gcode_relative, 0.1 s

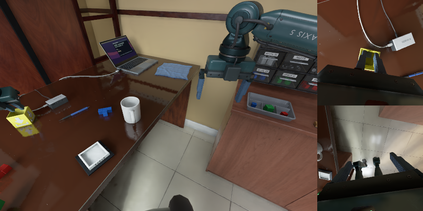R 490 -128 197, 0 0 -100, 0 -100 0, 110. L 473 672 74, 42 26 -87, 53 -85 0, 22. Base. Camera 114 12 440, 78 11 -62, 14 -99 0

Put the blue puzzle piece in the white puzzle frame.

T2 G91 G1 X3.3 Y-10.6 Z8.8 A0.7 B0.3 C-2.4 S21.9
